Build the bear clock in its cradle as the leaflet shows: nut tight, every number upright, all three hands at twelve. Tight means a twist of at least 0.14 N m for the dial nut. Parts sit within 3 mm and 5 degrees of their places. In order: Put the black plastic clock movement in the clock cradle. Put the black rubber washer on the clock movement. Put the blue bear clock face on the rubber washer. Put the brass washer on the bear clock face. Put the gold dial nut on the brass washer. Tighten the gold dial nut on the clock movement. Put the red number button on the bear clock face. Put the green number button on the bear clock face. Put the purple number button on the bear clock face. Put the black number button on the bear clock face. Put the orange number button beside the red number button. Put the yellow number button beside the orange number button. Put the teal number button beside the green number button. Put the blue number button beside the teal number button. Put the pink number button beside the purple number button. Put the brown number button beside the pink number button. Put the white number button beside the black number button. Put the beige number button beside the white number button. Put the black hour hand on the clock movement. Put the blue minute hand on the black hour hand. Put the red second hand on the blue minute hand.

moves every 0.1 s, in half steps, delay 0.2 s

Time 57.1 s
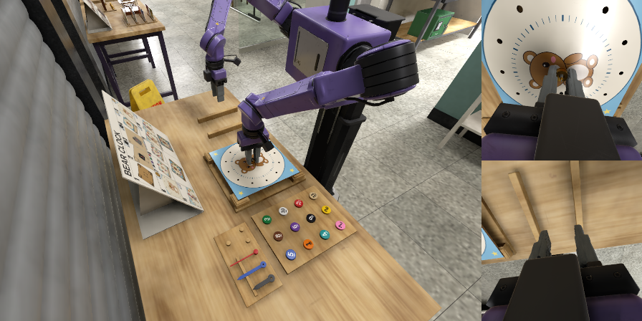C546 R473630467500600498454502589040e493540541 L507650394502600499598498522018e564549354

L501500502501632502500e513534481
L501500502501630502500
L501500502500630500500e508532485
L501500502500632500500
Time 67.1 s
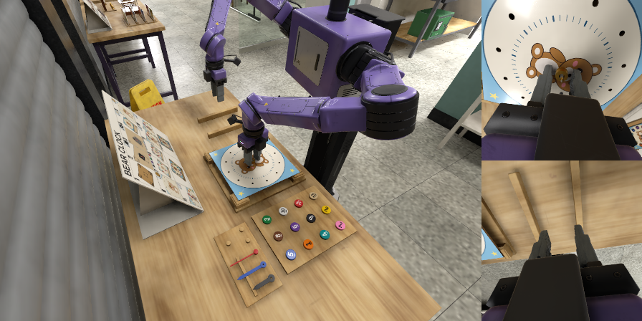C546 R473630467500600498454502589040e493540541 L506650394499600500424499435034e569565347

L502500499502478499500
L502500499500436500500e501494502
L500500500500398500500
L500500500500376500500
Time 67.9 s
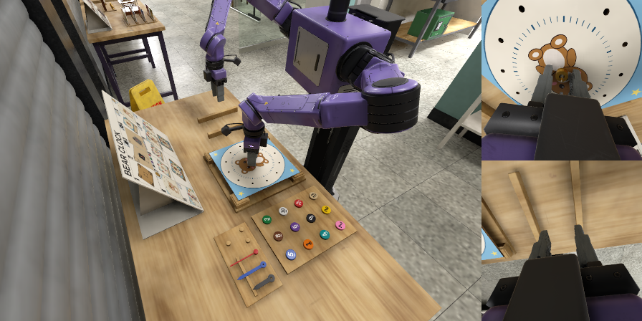C546 R473629467500600498454502589040e493540541 L506650394500600500492500400030e568562348

L500498500500368500500
L500498500500368500500
L500498500498368501500
L500500500499368498500e490468516
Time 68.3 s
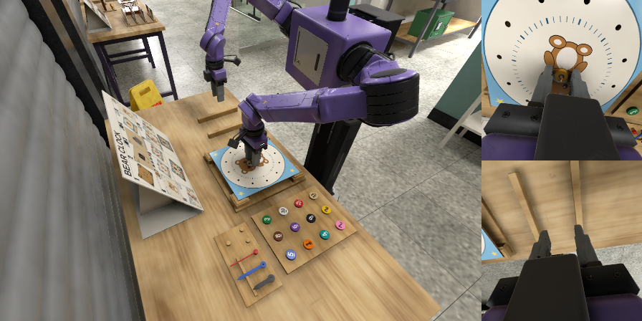C546 R473630467500600498454502589040e493540541 L506650394501600500564499423030e567559349

L500500500499368498500
L500500500499368498500e489470518
L500500500499368498500
L500500500499366498500
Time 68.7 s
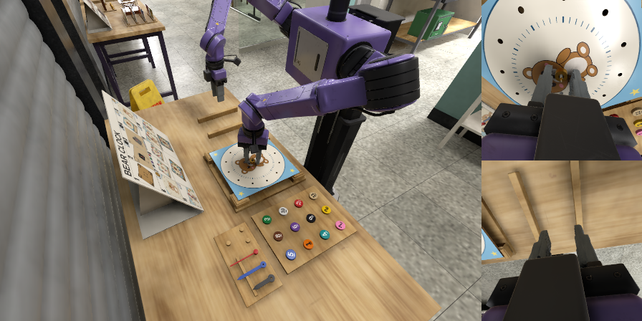C546 R473630467500600498454502589040e493540541 L507650394501600500600499491030e566553352

L500500500500366500500e487462527
L500498500498368501500
L501498502500368500500e488462532
L501498502499368498500
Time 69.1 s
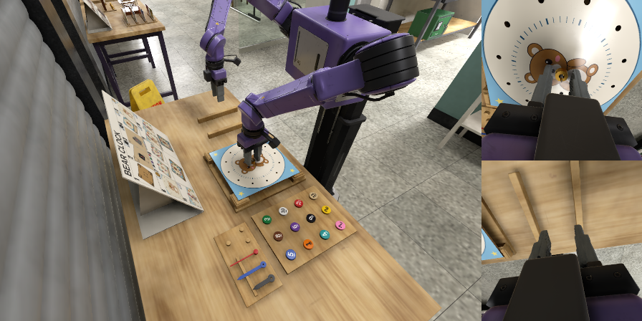C546 R473630467500600498454502589040e493540541 L507650394502600500576498565030e563547356

L501498502499368498500e483460538
L500498500500368500500
L500500500500368500500
L502500499500368500500e482456555
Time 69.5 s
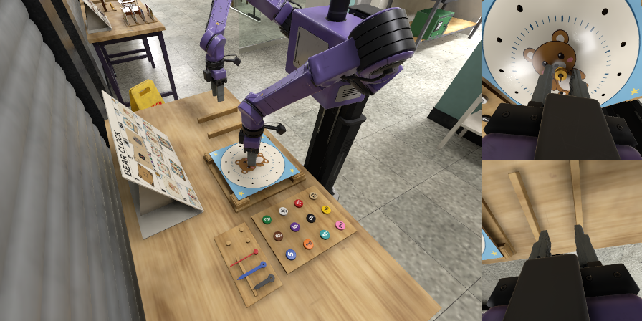C546 R473629467500600498454502589040e493540541 L507650395501600501508499600030e561539363

L502500499499368498500
L500498500499368498500e481462561
L500498500500368500500
L500498500498368501500
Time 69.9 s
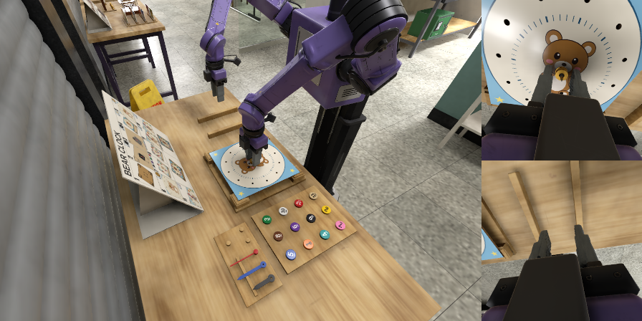C546 R473630467500600498454502589040e493540541 L507650395501600501435499576030e557532372

L500500500498368501500e481472564
L500500500499370498500
L500500500500370500500
L500500500500368500500
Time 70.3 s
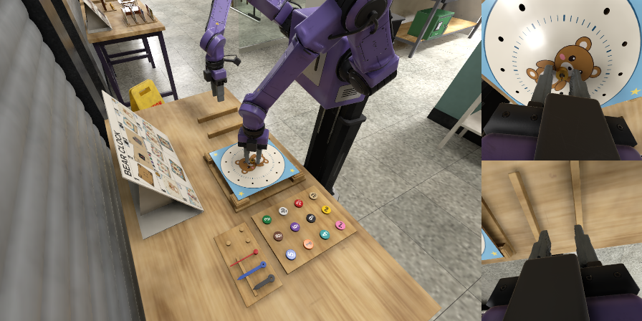C546 R473630467500600498454502589040e493540541 L506649395500600501402499518030e554526383

L500498500498392501500
L500498500500434500500
hold
L500500500500494500500
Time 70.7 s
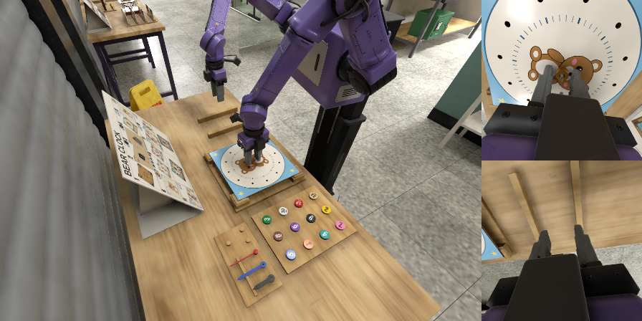C546 R473630467500600498454502589040e493540541 L506650395499600500416500445030e551523394

hold
L500500500
hold
hold
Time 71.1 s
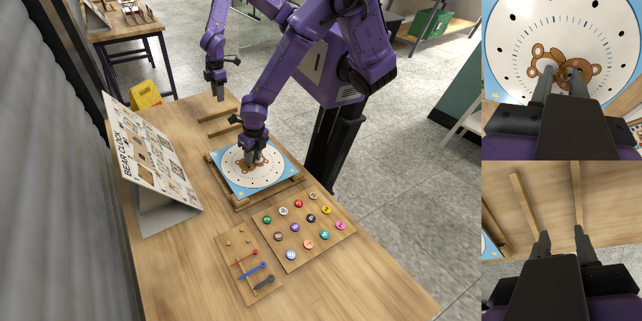C546 R473630467500600498454502589040e493540541 L506649394499600500424499435030e550523396

hold
L500502500
hold
hold
hold
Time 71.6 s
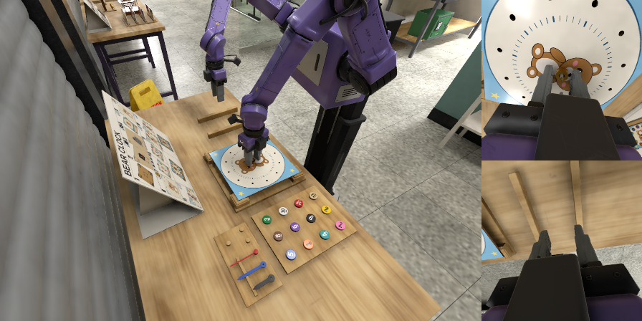C546 R473630467500600498454502589040e493540541 L506650394499600500423499436030e550523396

L500500500500500500485
hold
hold
hold
L501500502500506500500
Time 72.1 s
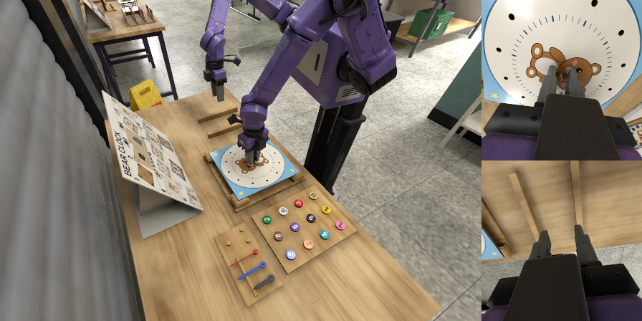C546 R473630467500600498454502589040e493540541 L506650394499600500423499436019e550523396

L501500502500542500494e506504473
L503500500500584500500
L503500500502616499500
L503500500502630499500e518518432
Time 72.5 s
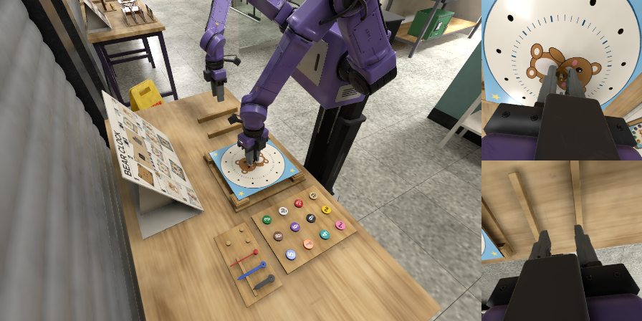C546 R473630467500600498454502589040e493540541 L506650394499600500420499440019e550523395

L501500502502632499500
L501500502502632499500
L501500502502632499500e522534428
L501500502503634500500
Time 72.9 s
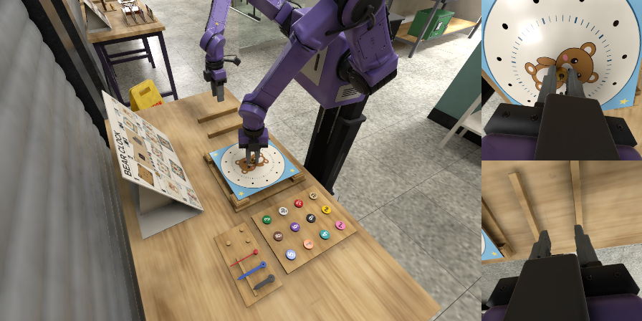C546 R473630467500600498454502589040e493540541 L506650395500600500400499507019e553526385

L501500502503634500500
L501500502503632500500e522542433
L500500500500632500500
L500500500500632500500e520548440
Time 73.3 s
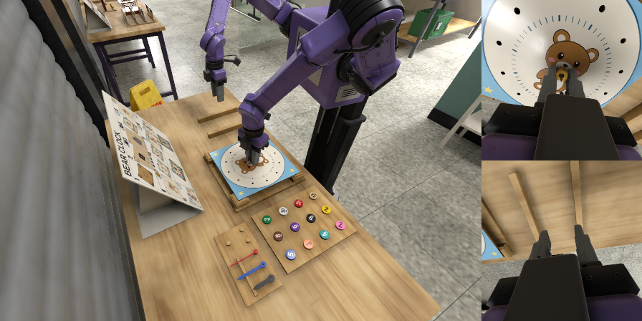C546 R473630467501600498454502589040e493540541 L506650395500600501434499576019e557531373

L500500500500632500500
L500500500503630500500
L500500500503630500500e520548456
L500500500503632500500
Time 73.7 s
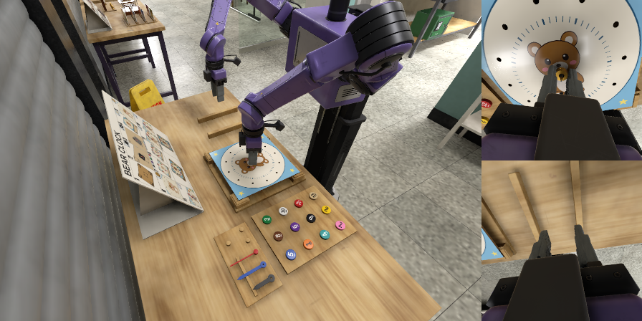C546 R473630467500600498454502589040e493540541 L507650395501600501507499600019e560539363

L501500502500632500500e517546464
L501500502500632500500
L501500502500630500500
L501500502503630500500e513538475
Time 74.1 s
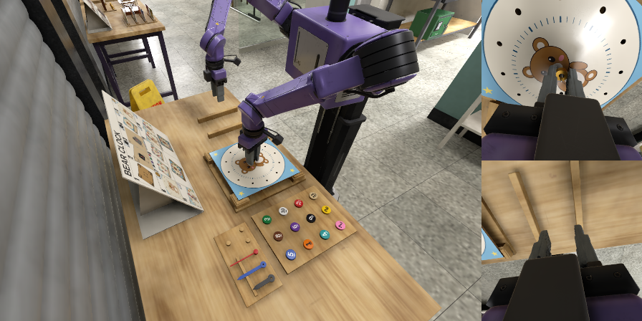C546 R473630467500600498454502589040e493540541 L507650394502600500575498566019e563546357

L501500502503632500500
L500500500503632500500
L501500502500632500500e508534482
L501500502500630500500
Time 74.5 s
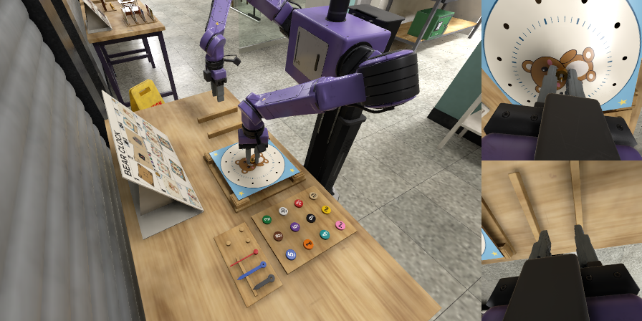C546 R473630467500600498454502589040e493540541 L507650394502600499600498504019e565553352

L501500502501630502500
L501500502503632500500
L501500502501632502500e512528487
L503500500501632502500
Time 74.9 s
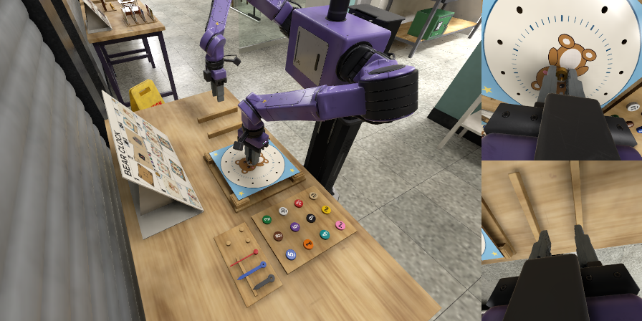C546 R473630467500600498454502589040e493540541 L506650394501600499567498426019e567558350

L503500500500632500500
L503500500502624499500e508526491
L503500500502588499500
L503500500502546499500
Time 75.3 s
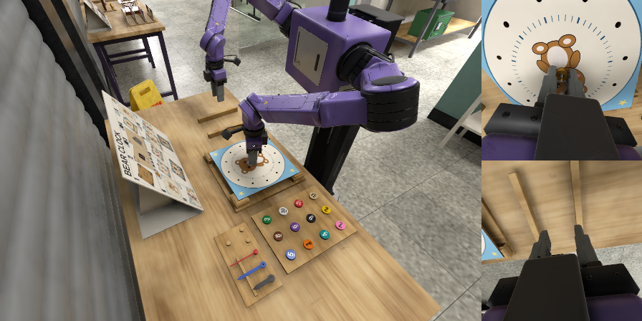C546 R473630467500600498454502589040e493540541 L506650394499600499495499400019e568562348

hold
hold
hold
L503500500500498500515
